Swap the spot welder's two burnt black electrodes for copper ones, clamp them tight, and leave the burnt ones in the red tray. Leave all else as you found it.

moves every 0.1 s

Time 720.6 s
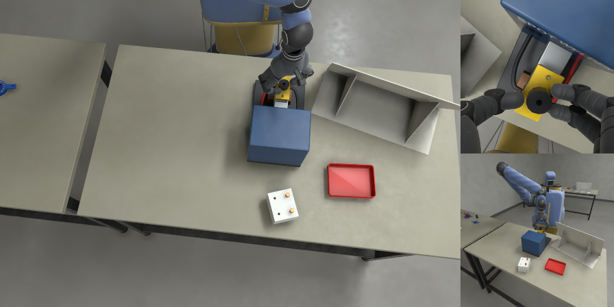C571 R540760391500600500402500479034t500471658i515527660m485528660e439630411

R501499501500548500500e496510491
R500500501500548500500
R501499501500548500500
R501499500500548500500e496511491
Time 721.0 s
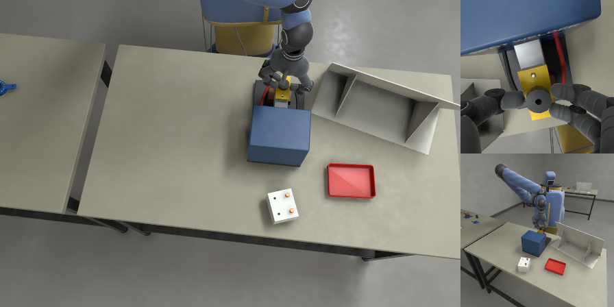C571 R540760391500600500413500549033t500471658i515527660m485528660e437635407

R501499500500548500500
R501499501500549500500e497510492
R500500501500549500500
R501499501500548500500
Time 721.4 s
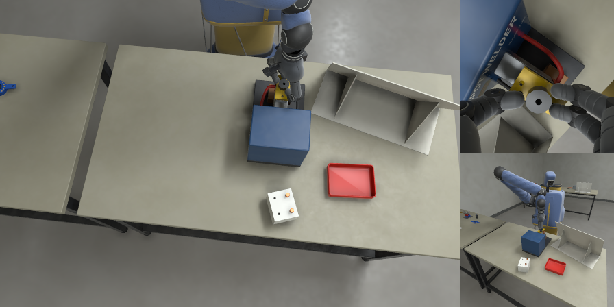C571 R540760391500600500468500595033t500471658i515527660m485528660e436639403

R500499501500548500500e497509492
R500500501500548500500
R500499502500548500500
R501499501500548500500e497510493
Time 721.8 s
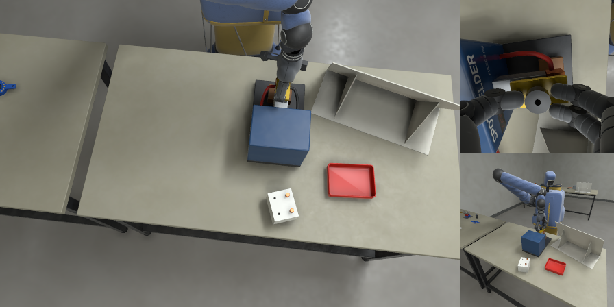C571 R540760391500600500538500592033t500471658i515527660m485528660e434643400

R501499501500548500500
R501499502500548500500e497510493
R500500502500549500500
R501499502500549500500e497510493
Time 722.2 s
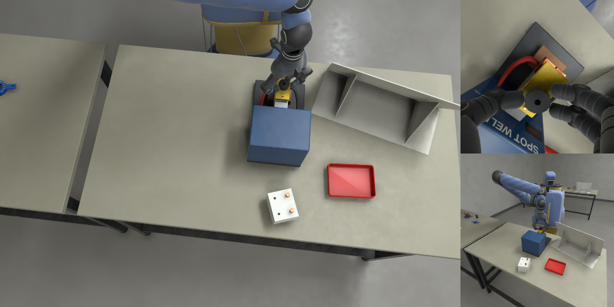C571 R540760391500600500590500543033t500471658i515527660m485528660e434647397

R501500501500548500500
R501499501500548500500e497509494
R501499502500548499500
R501499502500548499500t500501500i500499500m500499500e497509494
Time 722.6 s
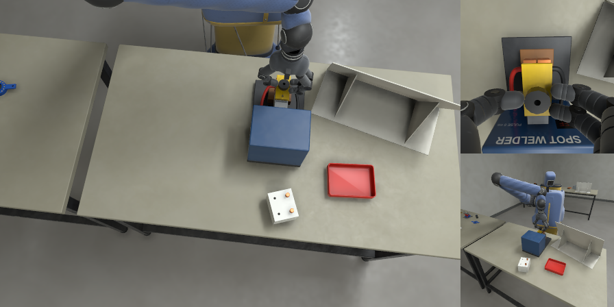C571 R540760391500600500596500472033t500471658i515527660m485528660e433651395

R501500502500548500500t500505500i500495500m500495500
R502499502500548500500e500509494
R502499501500540500500t500504500i500495500m500495500
R501499501500522500500t500498500i500495500m500495500
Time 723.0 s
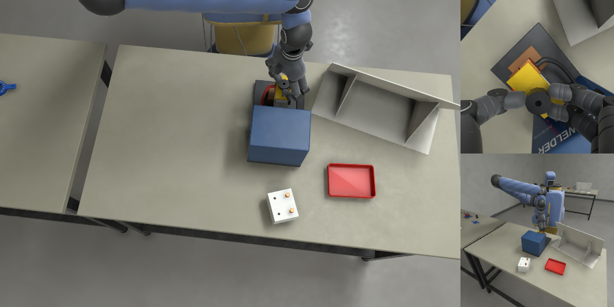C571 R540760392500600500557500418026t500475659i515523660m485523660e433654393

Ri500501500m500494500
Rt500501499i500499499m500498499
Rt500506497i500496498m500496497
R501499502500492500500t500509496i500494497m500494496
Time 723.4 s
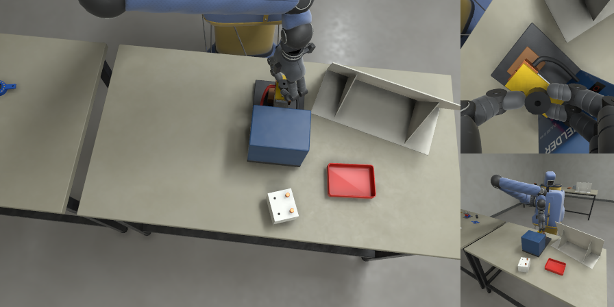C571 R540761391500600500552500415025t500474658i515522660m485522660e433655392

R501499501500474500500t500505497i500496498m500495497e499496503
R501498501500458500500t500505498i500495498m500495498
R501498501500452500500e499493505
R501498500500452501500t500507498i500494498m500494498
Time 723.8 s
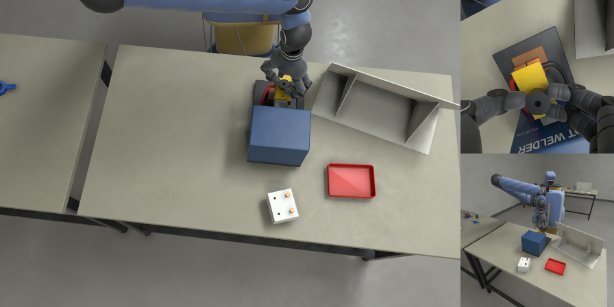C571 R540761391500600500588500453023t500475658i515521659m485521660e433652394

R501498500499452501500t500508497m500493497e501492505
R501498500499451500500
R501499500500451500500m500494498e499492506
R501499500500452501500
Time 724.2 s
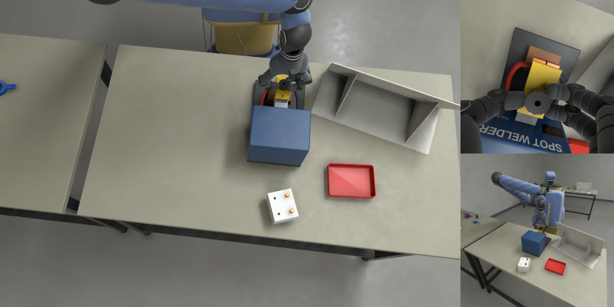C571 R540761391500600500597500524023t500475658i515520659m485521660e433648396

R502498500500452501500
R502499500500452500500e500492506
R502499500500452500500
R502498501499451500500
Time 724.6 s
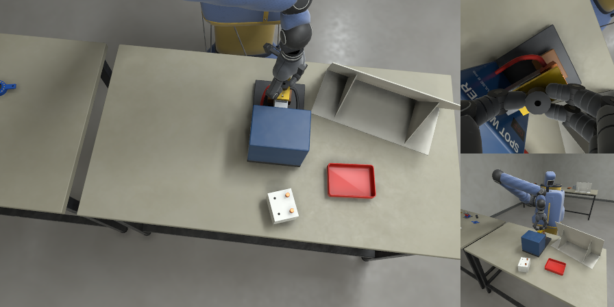C571 R540760391500600500557500582023t500475658i515520660m485521660e434644399

R502498501500451501500e502492506
R502499501500452501500
R503499501500452501500e503490508
R502498501500452500500
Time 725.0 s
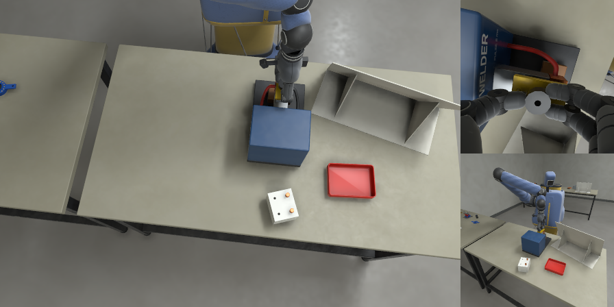C571 R540760391500600500488500599023t500475658i515520660m485521660e435640402

R503498501499451500500
R503499501499451500500e503490507
R503499502500452501500
R502499502500452501500
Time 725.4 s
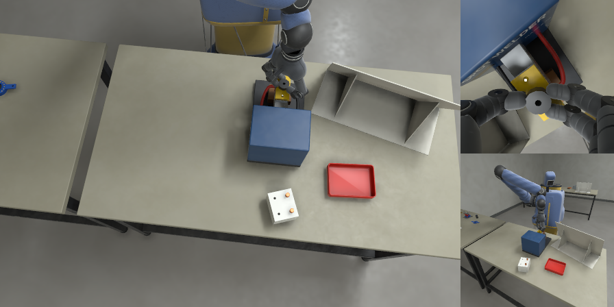C571 R540760391500600500425500566023t500476658i515521660m485521660e437636406

R502499502500452500500e502491509
R502498502499451500500
R502498502499451500500
R502499502500452500500e503491508
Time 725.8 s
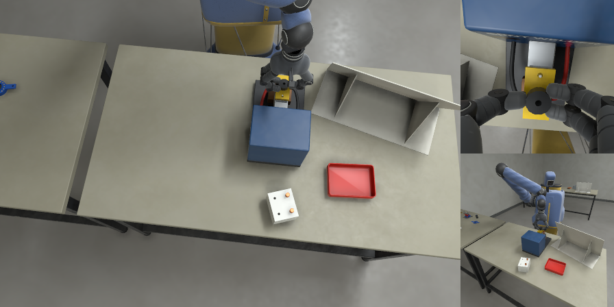C571 R540760391500600500400500499023t500476658i515521660m485521660e439632409

R502499502500452500500
R501498502499452501500
R501498502499451501500e504490509
R501498502500451500500
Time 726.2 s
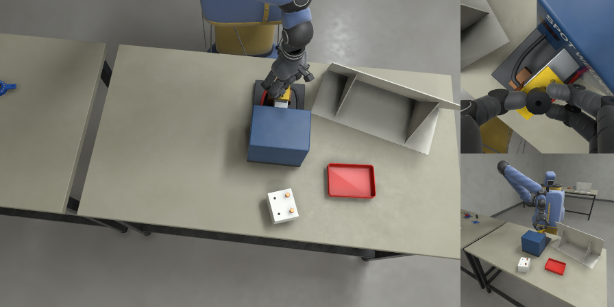C571 R540760391500600500426500433023t500476658i515521660m485521660e441627414

R501498502500452500500e503491510
R500498501500452500500
R501497502500452501500
R501498501500457501500e505491509
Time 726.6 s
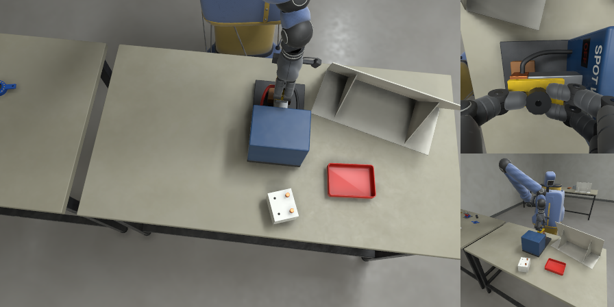C571 R540760392500600500489500401023t500476658i515521660m485521660e443623418

R501498501500474500500i500493497
R501499501500491500500
hold
hold
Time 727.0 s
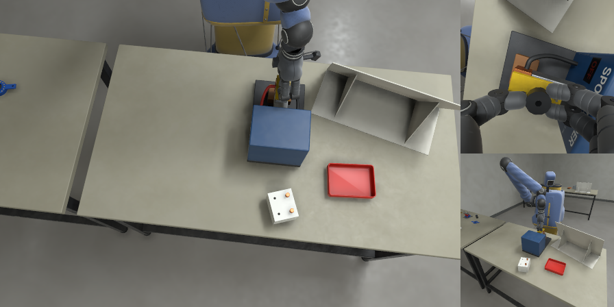C571 R540760392500600500513500401023t500476658i515521660m485521660e444621420

R501495501
R501492501
R501489501500502500500
R501487501500504500500
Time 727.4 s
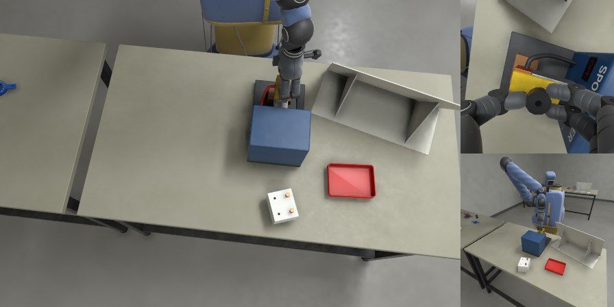C571 R540757392500600500511500401023t500476658i515521660m485521660e443621421

R500487498500508500500
R498488494500514500500
R495491486500521500500
R493493479500528500500e494505494
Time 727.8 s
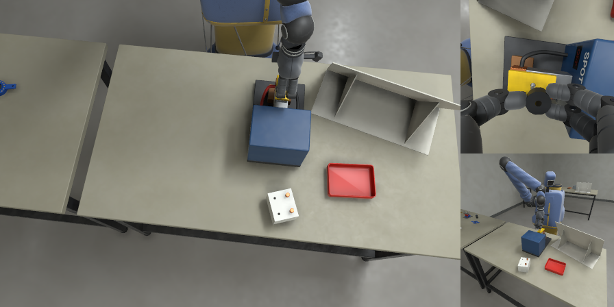C571 R539752388500600500491500400023t500476658i515521660m485521660e440621422

R491496473500533500500e494508491
R490498469500536500500e493512487
R489500467500537500500e493514485
R488500466499537501500
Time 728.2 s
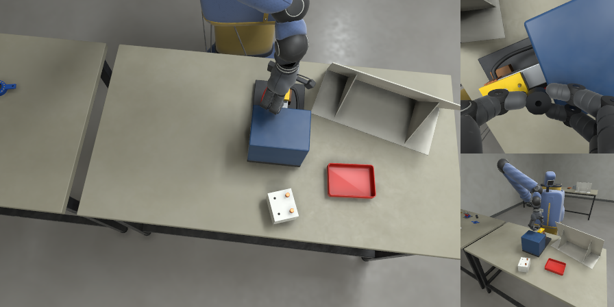C571 R534752375501600501442501419023t500476658i515521660m485521660e437625417

R489499467499537501500
R490499467499537500500
R489499467499537500500
R489501469499535500500
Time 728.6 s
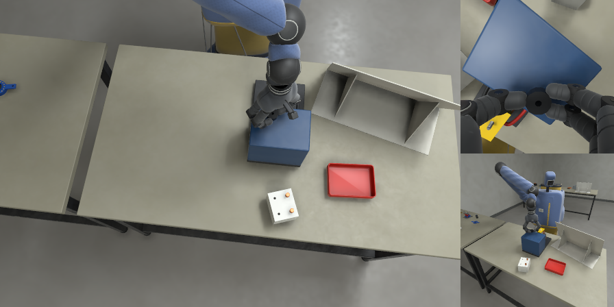C571 R529752360501600501407501462023t500476658i515521660m485521660e434631411

R491502473499530500500e499512489
R493503479499524501500
R496503486499517501500
R498505493499510500500
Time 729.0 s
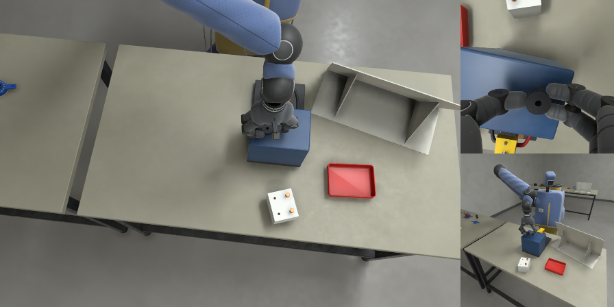C571 R525754350500600500400500499023t500476658i515521660m485521660e434636407

R499505497
R500503500t500505498i500494497m500495498
R502501501t500502499i500498499m500498499
R502500502t500499500i500501500m500501500
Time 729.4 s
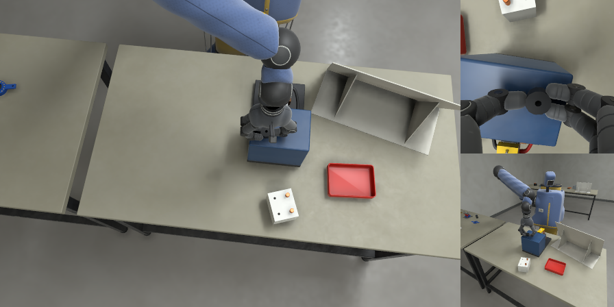C571 R525756349500600500400500502023t500475658i515521660m485521661e433637406

Rt500498500i500502500m500502500
Rt500497500i500504500m500503500
Rt500496500i500504500m500504500
Rt500490500i500511500m500511499
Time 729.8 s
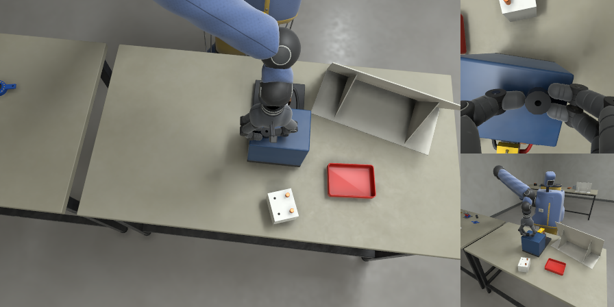C571 R525756349500600500400500502030t500472658i515524660m485525661e433637406

Rt500493500
Ri500507500m500507500
Rm500502500
hold
hold
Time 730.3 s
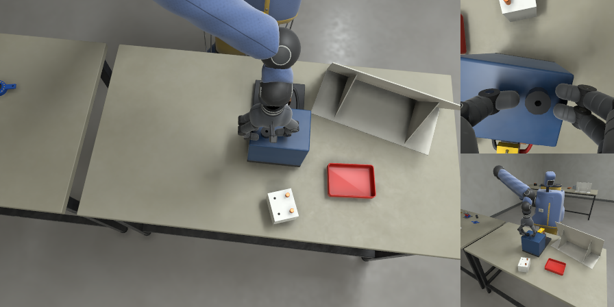C571 R525756349500600500400500502046t500465658i515533660m485534660e433637406

R501493501t500498502i500502502m500502502
R501487502
R504483507500501500500m500502501
R507484514
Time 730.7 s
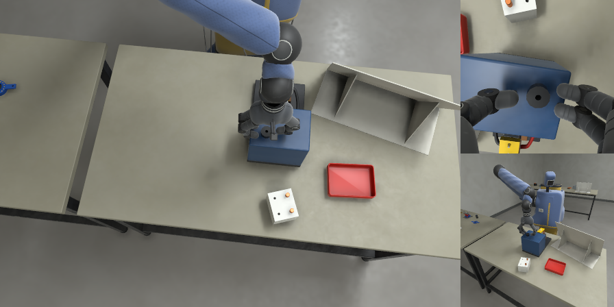C571 R525752350501600500400501503050t500463660i515535662m485535662e433635407

R511488523500502501500
R515491531500503501500
R518496539500503500500
R521499545501503500500e502497503
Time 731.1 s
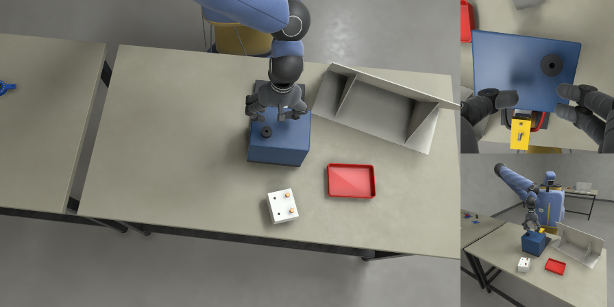C571 R531748362500600499400500506050t500463660i515535662m485536662e434633410

R520502548501503500500e503497502
R518503548501503500500e502499500
R514505545e500501498
R511507541501501500500e500503497
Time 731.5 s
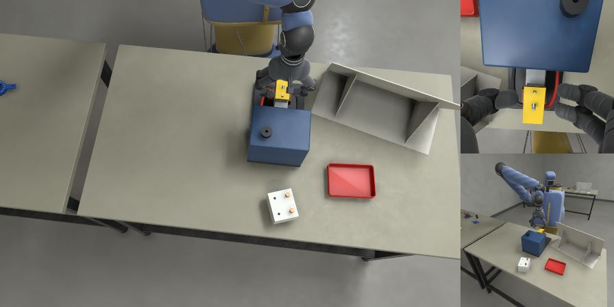C571 R538750382500600499401500510050t500463660i515535662m485536662e435631411

R508507533e499503497
R505505524e499503498
R502502513e498502498
hold
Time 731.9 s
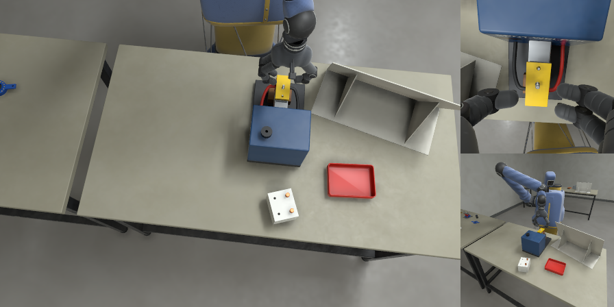C571 R540752392500600499401500511050t500463660i515535662m485536662e436631411

R501499501
hold
R501500501
R501506501
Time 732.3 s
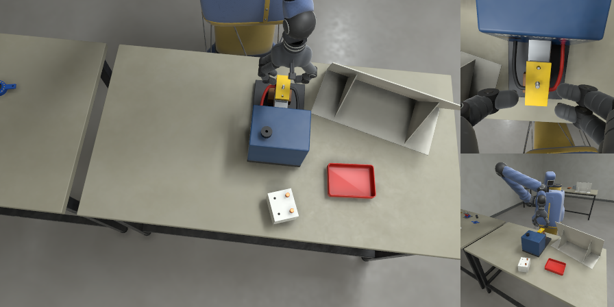C571 R540752392500600500401500511050t500463660i515535662m485536662e436631411

R501513500
R501518500
R501520500
R501519501
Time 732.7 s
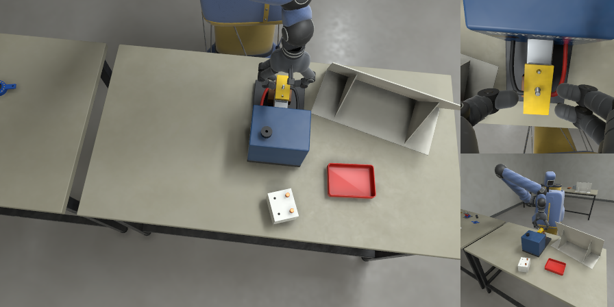C571 R540760392500600500401500511050t500463660i515535662m485536662e437635407

R501515501
R501510501
R501506501
R501502501
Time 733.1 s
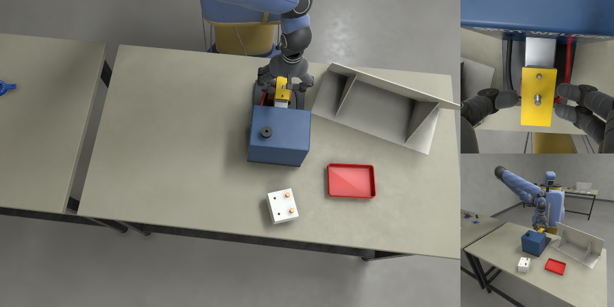C571 R540765392500600500401500511050t500463660i515535662m485536662e438638404

hold
Rt500505498i500496498m500495498
R501499501i500495498
Rm500495499e499499501
